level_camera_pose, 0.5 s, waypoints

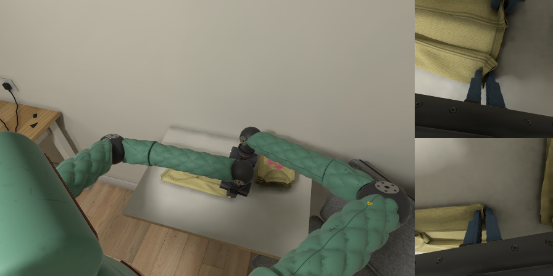R 89 1001 728, -23 97 -8, 94 20 -28, 9. L 56 1001 619, -15 97 19, 94 20 -29, 9. Base. Camera 1017, -3 73 68, 100 4 0
R522750432477597492594520472009 L514750405485597519594520471009 B500500500

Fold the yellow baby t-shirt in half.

R522751432477597492594520472006 L513751405485597519594520471007
